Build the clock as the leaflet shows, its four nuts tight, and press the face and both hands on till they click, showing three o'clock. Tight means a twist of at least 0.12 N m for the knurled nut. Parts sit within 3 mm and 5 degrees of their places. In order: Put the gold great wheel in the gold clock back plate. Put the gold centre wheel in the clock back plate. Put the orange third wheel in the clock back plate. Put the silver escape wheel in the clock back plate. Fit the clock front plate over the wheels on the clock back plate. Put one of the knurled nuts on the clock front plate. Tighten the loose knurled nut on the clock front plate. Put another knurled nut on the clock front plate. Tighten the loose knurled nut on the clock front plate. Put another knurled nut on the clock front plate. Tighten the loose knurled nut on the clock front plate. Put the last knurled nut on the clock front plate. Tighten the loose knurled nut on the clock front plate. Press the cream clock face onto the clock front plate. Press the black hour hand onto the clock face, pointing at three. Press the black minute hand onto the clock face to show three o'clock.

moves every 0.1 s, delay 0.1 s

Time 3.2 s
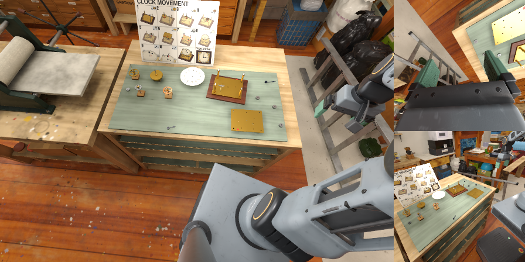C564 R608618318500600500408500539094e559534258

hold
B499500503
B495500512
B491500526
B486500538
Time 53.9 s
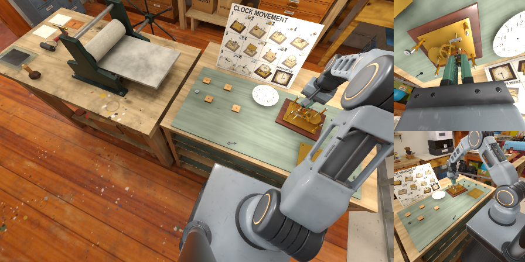C564 R616654356500600500421500562011e579558295

R500522500
R500516500
R500511500
R500508500
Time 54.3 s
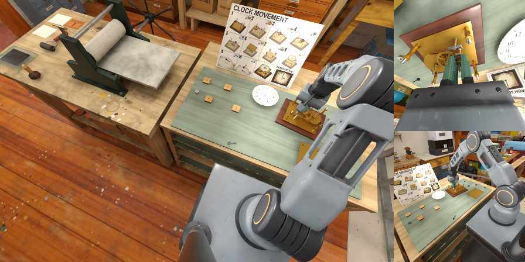C564 R616662356500600500421500562011e580561298

R500507500
R500504500
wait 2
R500501500500500500514
R500501500500500500508
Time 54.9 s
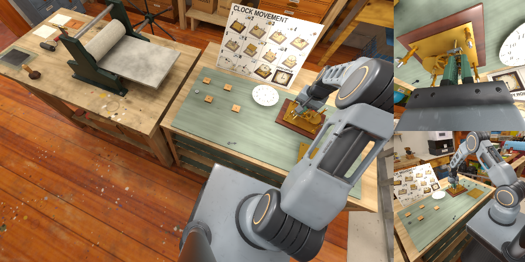C564 R616664356500600500421500562011e581562299

hold
hold
R500495500
R500487500
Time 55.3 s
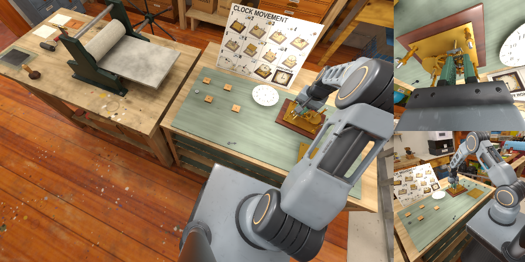C564 R616663356500600500421500562019e581562298

R501476498500500500522
R502467494
R508471482
R518486465
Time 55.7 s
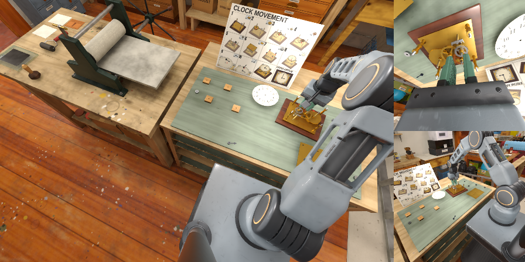C564 R618651352500600501421500562026e579555292

R523503454
R522517451
R518526450
R514530449
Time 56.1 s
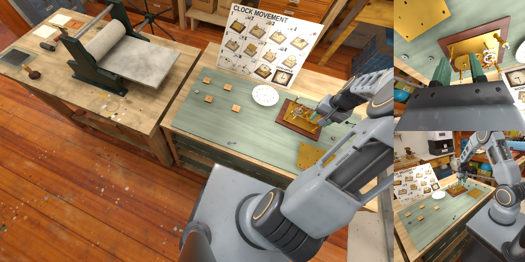C564 R627657331500600501421500562041e584551284

R509529451
R505527454
R502523460
R500518470
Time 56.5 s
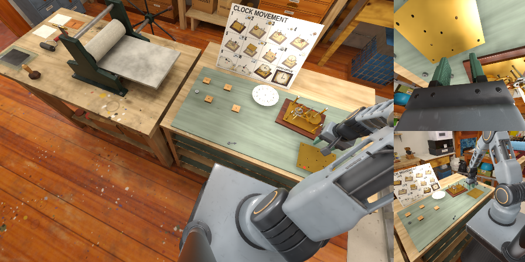C564 R630669311500600501422500562041e589552278

R499511482
R499505493
hold
hold
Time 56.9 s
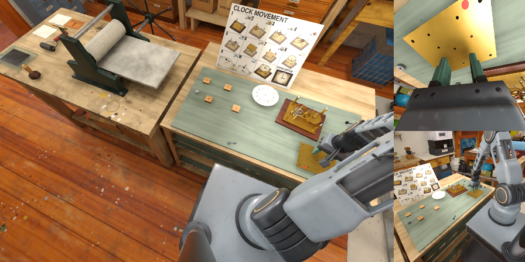C564 R629672306500600500421500562041e591552277

hold
R501508500500499500500
R501515500
R501514501
R500510501
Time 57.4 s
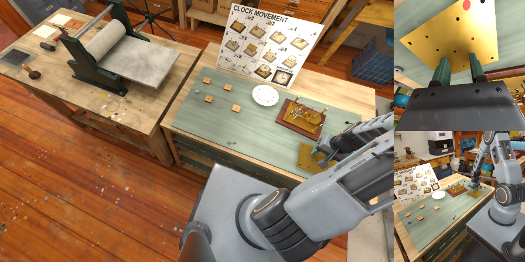C564 R630677306500600500421500561041e593555279

R500508500500500500500
R500508498
R497508493
R494508486
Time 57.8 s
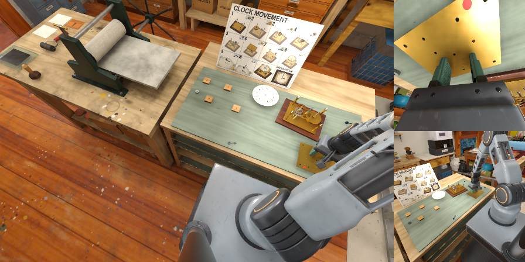C564 R630678306500600500421500561040e594556279

R491509480
R490508480
R490508481
R491508481
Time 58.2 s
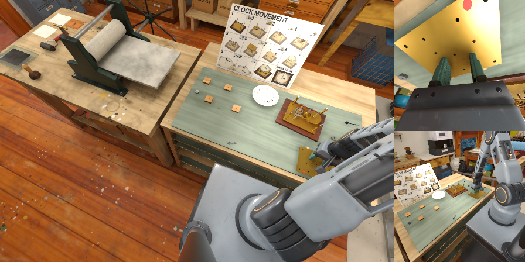C564 R628678301500600501421500561041e593554277

R493508487
hold
hold
R497499497
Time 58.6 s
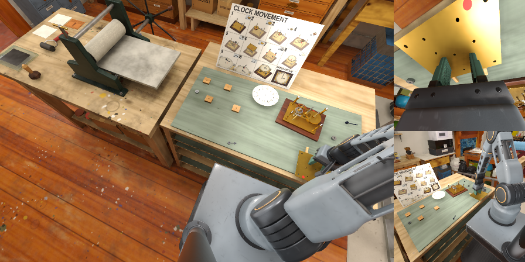C564 R626678297500600500421500561041e593552275

R497490497
R500489499
hold
R500500500
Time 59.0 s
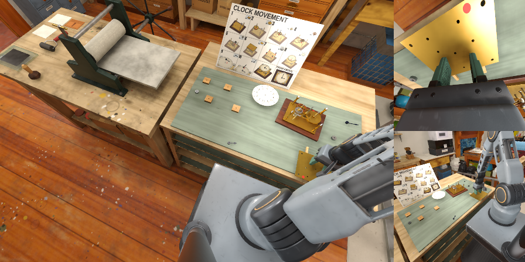C564 R625675296500600500421500561041e591550274

hold
B499500500
B492500500
B480500500
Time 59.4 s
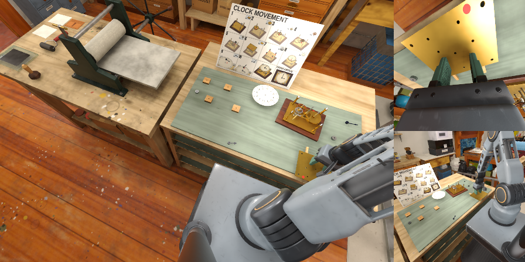C564 R625675296500600500421500561041e590550272

B466500499
B454500499
B446500499
B443500499
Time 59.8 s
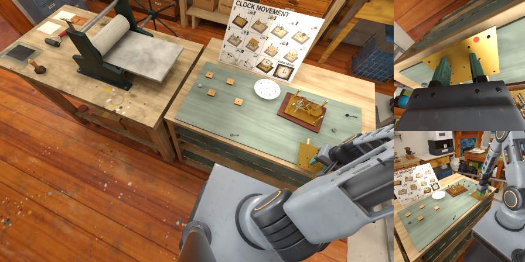C564 R625675296500600500421500561041e590550270

B443500498
B446500498
B454500499
B465500499
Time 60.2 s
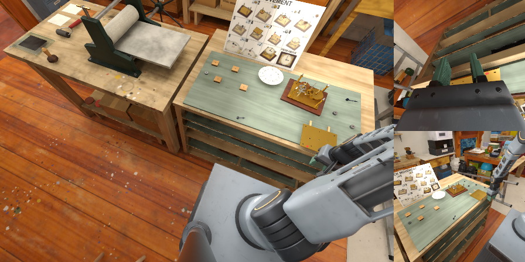C564 R625675296500600500421500561041e590550272

B479500499
hold
hold
hold
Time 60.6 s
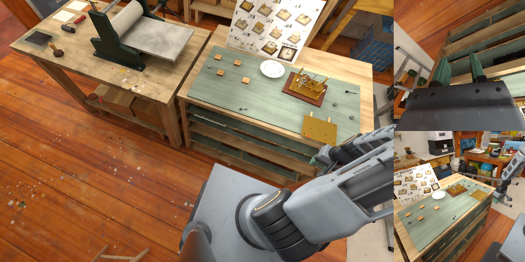C564 R625675296500600500421500561041e591550274

hold
hold
hold
R490503498500503506469
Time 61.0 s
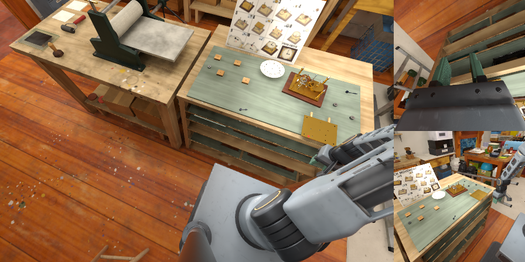C564 R625675296500600500421500561041e591550273

R477507497499506513500
R462510499500509521500
R451511504503512528500
R446507513509515532500
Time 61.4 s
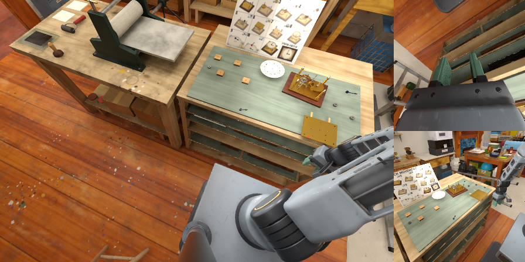C564 R613678295476597502430482569036e594554275

R447501524514518534500
R456494534519520532500
R469488541523522528500
R486485544526525523500
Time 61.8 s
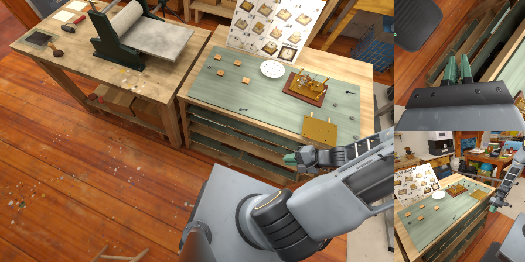C564 R592678307439572534469440574009e601562278

R501484545528528518500
R518484542530532511500
R532486535529535504500
R545490523526538497500
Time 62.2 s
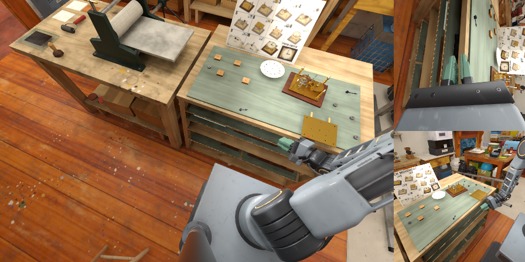C564 R595671326453534581513411544009e608571280

R554493512522540491500
R557497499517540487500
R554501489513538485500
R543503484507531486500
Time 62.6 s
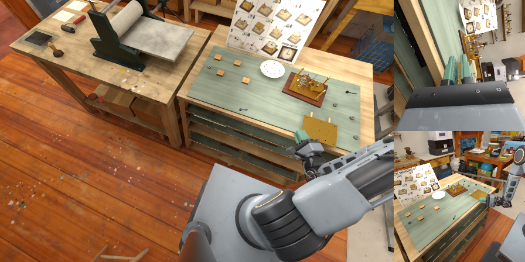C564 R618669329510508599513401507009e613581280

R530504484503523489500
R515502490501513493500
hold
hold
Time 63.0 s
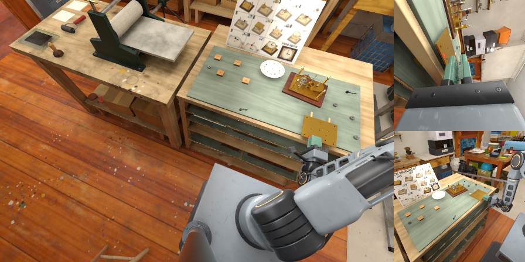C564 R628670324538500593500400500009e615585281

hold
R501510500501501501500
R502519499
R502518500
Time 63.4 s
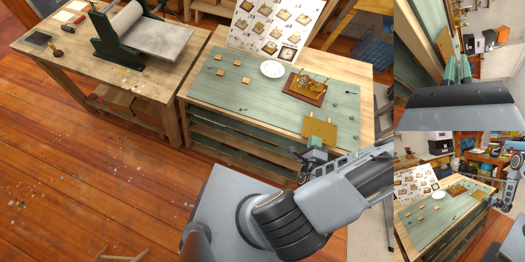C564 R629673324539500592501400500009e616589282

R501513502
R502508506
R504504509
R505501510
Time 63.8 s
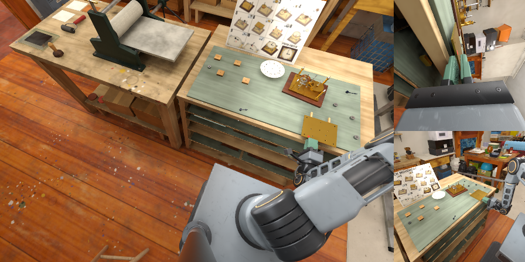C564 R630678326539500592500400499009e616593284

R504500510
R503500507
hold
hold
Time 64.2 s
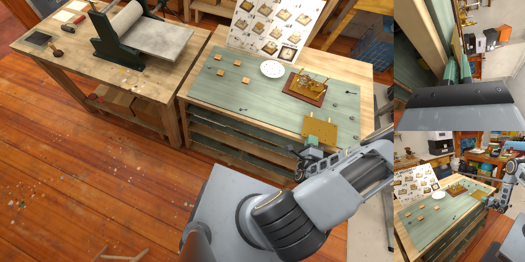C564 R631678329539500592501400500009e615593285

R500500501500500500491
hold
R500501500
hold
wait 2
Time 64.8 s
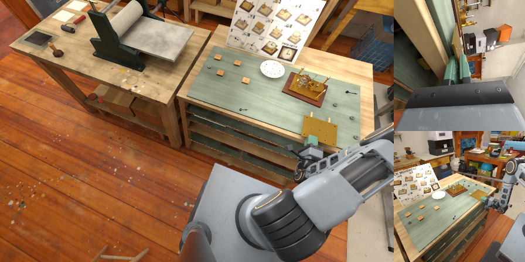C564 R631678329539499592500400499004e615594285

R500498501
R500495501
R500493501
hold
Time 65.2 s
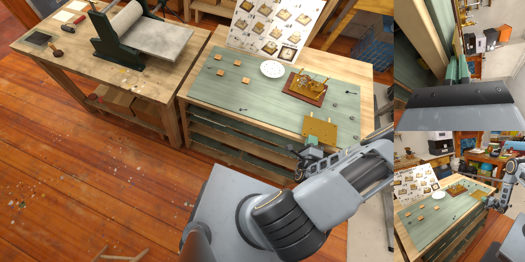C564 R631677329539501592501400500004e614591285

hold
hold
R495496503501495499500
R487494506502490499500
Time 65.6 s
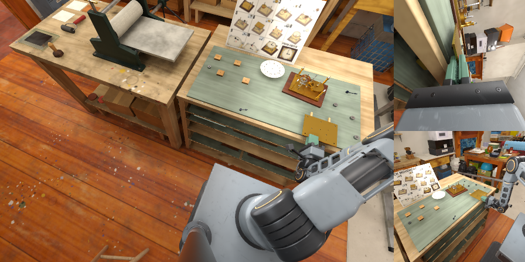C564 R631677329538501593502400501004e614591285

R479494508502484499500
R472494509502477499500
R467495506502473499500
R463497501502472499500
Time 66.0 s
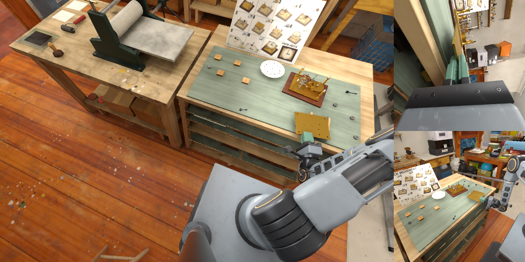C564 R620675333509500600501400500004e615589283

R464500495502473499500
R468504492501475499500
R477508491501481500500
R485510493502488500500
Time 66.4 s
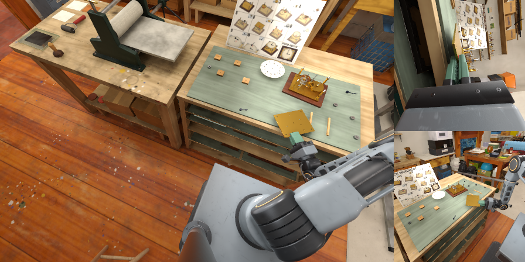C564 R605676331469500595501400500004e616592282

R493507496502494500500
hold
hold
hold
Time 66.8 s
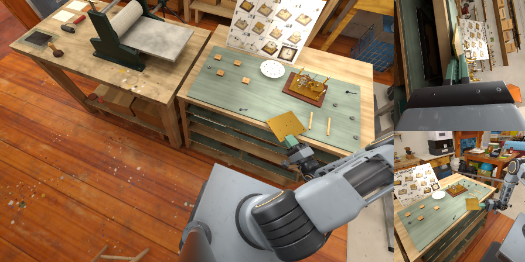C564 R603679330462499592501400500004e617594281

R499501500502500500500
R499503500
R499504500
R500504500
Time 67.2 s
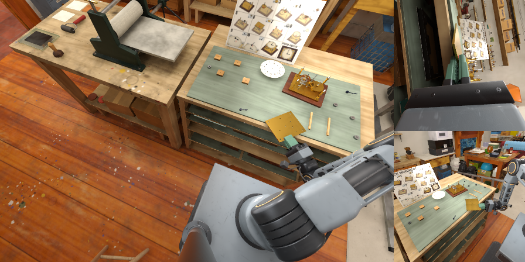C564 R602680330462499592501400499004e617596282

hold
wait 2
R500500500
R500500500499500501514
R500499500500500501506
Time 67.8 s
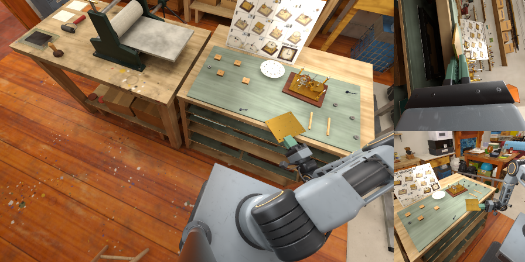C564 R603680330462499592499400498004e618596282

hold
hold
R500500499500500501500
R503500492
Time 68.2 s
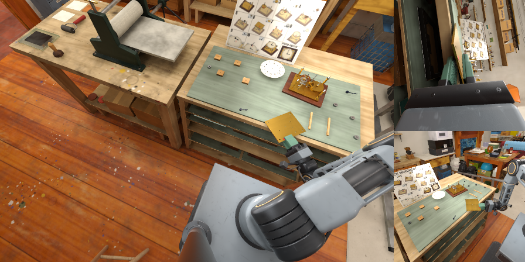C564 R603680330462498592500400498009e618596282

R505498485
R501488484500497500500
R492478486500493500500
R471474488500483501500
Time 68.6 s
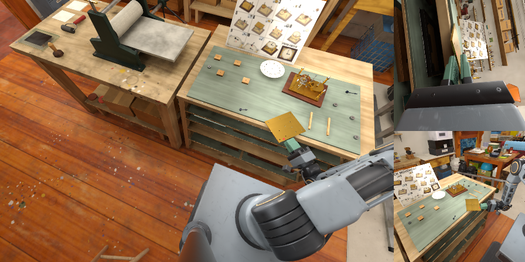C564 R603677324459498591501400498009e619591276

R451474487500472501500
R440480482500464501500
R437486475501460501500
R440491466501456501500
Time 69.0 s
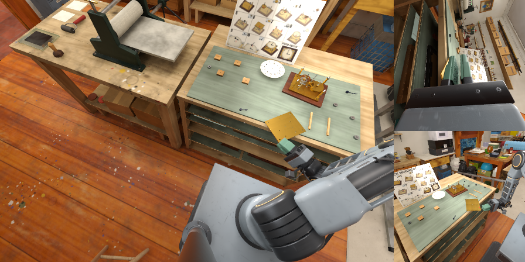C564 R582667317424498565502400499009e613583283

R445493457500452501500
R456495448500448500500
R468497442500446500500
R485499442500445501500
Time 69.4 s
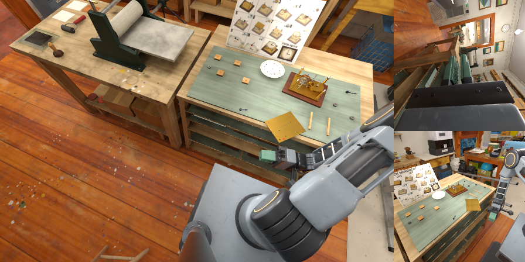C564 R560664297400497498503400501009e602581295

R499500447500447501500
R505500467500465500500
R503500488500486500500
hold
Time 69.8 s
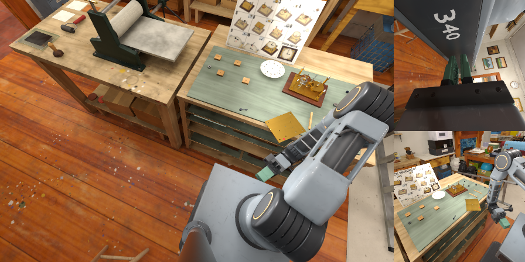C564 R558664279419497441502400503009e594581303

hold
R500500501500499500500
R500500500
R500500500
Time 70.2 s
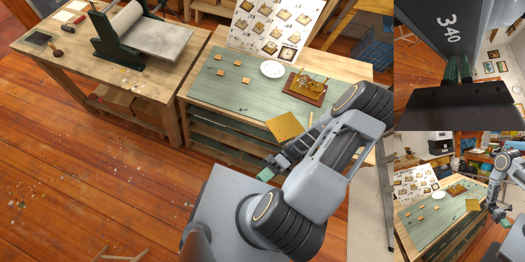C564 R558664279420497440502400503009e594581303

R503497502500499500500
R506494504500497500500
R509491505500493500500
R514488505500488500500
